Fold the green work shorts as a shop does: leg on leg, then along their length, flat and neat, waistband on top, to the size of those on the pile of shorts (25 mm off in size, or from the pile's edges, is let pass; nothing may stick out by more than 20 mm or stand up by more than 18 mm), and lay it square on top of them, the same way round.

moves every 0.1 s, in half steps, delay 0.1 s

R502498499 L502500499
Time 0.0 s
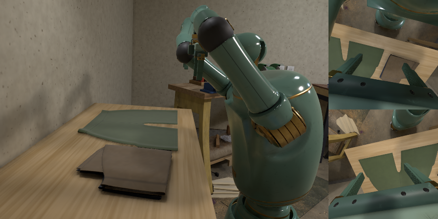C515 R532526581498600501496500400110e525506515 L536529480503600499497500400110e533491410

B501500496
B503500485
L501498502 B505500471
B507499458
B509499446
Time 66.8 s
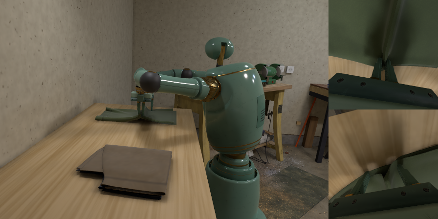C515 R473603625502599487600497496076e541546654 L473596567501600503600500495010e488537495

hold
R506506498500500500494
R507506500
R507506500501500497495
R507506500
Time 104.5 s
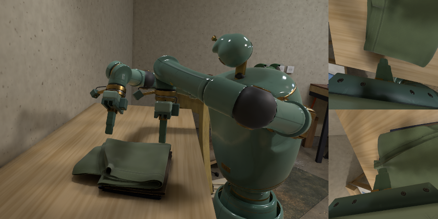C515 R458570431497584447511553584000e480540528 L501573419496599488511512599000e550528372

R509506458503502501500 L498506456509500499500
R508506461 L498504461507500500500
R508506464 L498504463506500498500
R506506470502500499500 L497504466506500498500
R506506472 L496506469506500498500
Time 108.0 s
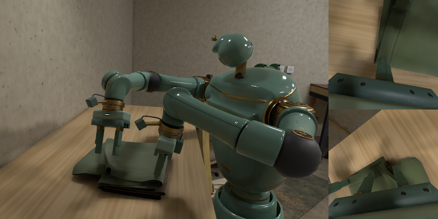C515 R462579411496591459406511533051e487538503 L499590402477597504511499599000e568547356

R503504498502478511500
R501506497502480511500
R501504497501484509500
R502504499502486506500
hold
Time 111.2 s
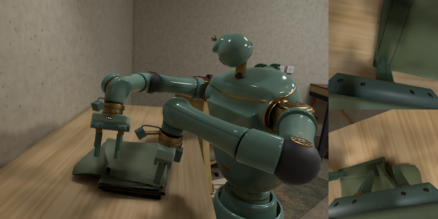C515 R462581411496592460401501513051e488538501 L499596402477597504511499599000e568551355

R502508499 L500502500
R503512498 L500504500
R502516496500498500495
R504518495
R502518496 L500504500
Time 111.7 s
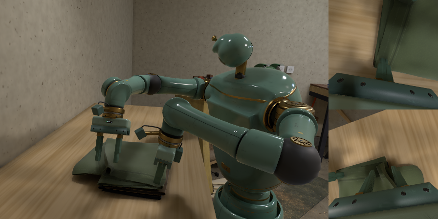C515 R463585410496592460401501512046e488540501 L499597402477597504511499599000e568551355

R502516496
R502516496
R503514498
R502510499 L501504502
R500506500
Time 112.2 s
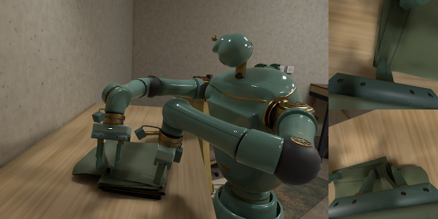C515 R463589409496592460401501512046e488543500 L499597402477597504511499599000e568551355

hold
hold
R500498500499500503490
hold
R500498500500500500500
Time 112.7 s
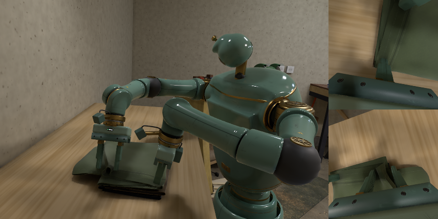C515 R463590409495592460401500512035e488543500 L499597402477597504511499599000e568551355

hold
hold
hold
R501498502500500500490
hold
R500500500
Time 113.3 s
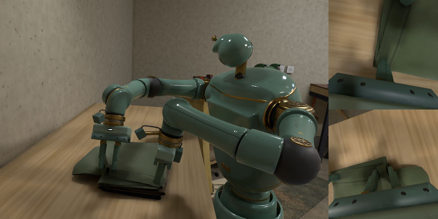C515 R463589409496592460401501512025e488543500 L499597402477597504511499599000e568551355

hold
R500500500500500500490
hold
hold
hold
R500498500500500500492
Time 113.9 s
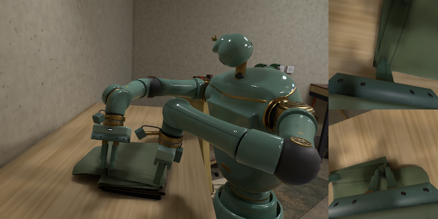C515 R463590409496592460401501512016e488543500 L499597402477597504511499599000e568551355

hold
hold
hold
R501500502500500500495
hold
hold
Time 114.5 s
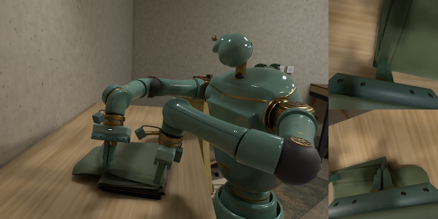C515 R463590409496592460401501512003e488543500 L499597402477597504511499599000e568551355

R500498500
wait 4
R499500498
R496500498
R496502498
R495502496
R494502494
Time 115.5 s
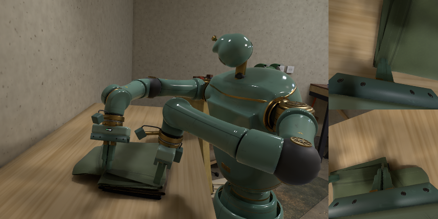C515 R463590408496592460401501512003e488543499 L499597402477597504511499599000e568551355

R492502495
R491502497
R490502495499502503500 L503506501500500500500
R488502493
R487502494
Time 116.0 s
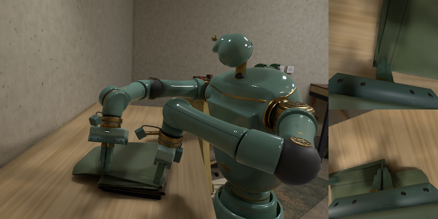C515 R462591407496592460401501512003e490544497 L498597402476597504511499599000e568551355

R488502496
R486500497 L503504501
R486500497
R486502497 L503506501
R486502497499502503500
